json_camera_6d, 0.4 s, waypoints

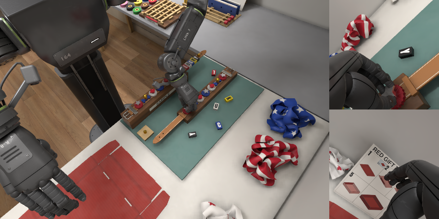R -168 111 333, 9 55 83, 67 59 -46, 81, tips 13 -10 103, 18 89 104, 3 89 105, -11 90 102, -24 88 86. L 90 -5 789, 9 55 83, -70 -56 45, 8, tips 12 -27 104, 20 -48 105, 5 -48 105, -9 -35 48, -18 -34 44. Base. Camera 723, -9 -55 -83
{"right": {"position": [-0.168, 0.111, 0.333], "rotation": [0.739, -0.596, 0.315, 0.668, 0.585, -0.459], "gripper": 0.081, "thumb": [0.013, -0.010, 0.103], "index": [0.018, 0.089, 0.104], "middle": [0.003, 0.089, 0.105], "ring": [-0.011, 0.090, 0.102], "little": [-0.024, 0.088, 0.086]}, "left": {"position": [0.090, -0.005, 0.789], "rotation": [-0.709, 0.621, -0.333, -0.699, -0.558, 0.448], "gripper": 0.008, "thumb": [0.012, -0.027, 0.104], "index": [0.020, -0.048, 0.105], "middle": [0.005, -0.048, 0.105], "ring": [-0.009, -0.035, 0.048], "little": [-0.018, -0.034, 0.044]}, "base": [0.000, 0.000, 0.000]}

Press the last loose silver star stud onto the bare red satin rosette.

{"right": {"position": [-0.168, 0.111, 0.333], "rotation": [0.739, -0.595, 0.316, 0.668, 0.586, -0.459], "gripper": 0.081, "thumb": [0.013, -0.010, 0.103], "index": [0.018, 0.089, 0.104], "middle": [0.003, 0.089, 0.105], "ring": [-0.011, 0.090, 0.102], "little": [-0.024, 0.088, 0.086]}, "left": {"position": [0.090, -0.002, 0.793], "rotation": [-0.708, 0.623, -0.333, -0.700, -0.556, 0.449], "gripper": 0.000, "thumb": [0.013, -0.040, 0.100], "index": [0.019, -0.041, 0.103], "middle": [0.005, -0.041, 0.102], "ring": [-0.009, -0.036, 0.047], "little": [-0.018, -0.035, 0.043]}, "base": [0.000, 0.000, 0.000]}
